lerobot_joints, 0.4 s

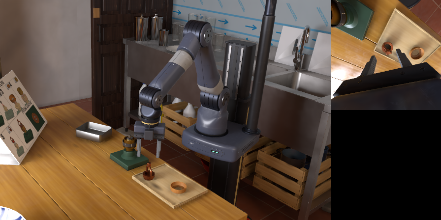R joints 2 37 83 0 59 -35, 532 -15 110, 0 0 -100, -54 84 0, 59. Torso joints 463. Camera 1556 733 786, -77 -52 -36, -57 82 6
{"j1.pos": 1.9, "j2.pos": 37.4, "j3.pos": 83.3, "j4.pos": 0.3, "j5.pos": 59.1, "j6.pos": -34.8, "grip.pos": 54, "t1.pos": 463.4}

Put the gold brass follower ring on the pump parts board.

{"j1.pos": 8.7, "j2.pos": 30.1, "j3.pos": 82.7, "j4.pos": 0.5, "j5.pos": 67.4, "j6.pos": -24.7, "grip.pos": 50, "t1.pos": 463.3}
